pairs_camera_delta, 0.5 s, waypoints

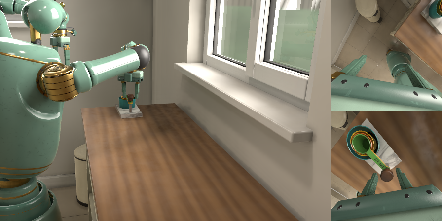R -168 -70 1643, -3 95 30, 98 10 -19, 51. L -507 -241 1685, -3 95 30, 65 25 -72, 110. Base. Camera 541, 3 -95 -30

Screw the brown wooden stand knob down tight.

R: position x=+0 y=+0 z=+0 rotation rx=+0.0 ry=+0.2 rz=+0.1 grip=-12 | L: position x=+1 y=+0 z=+0 | base forward=+0 left=+0 turn_left=-0.1
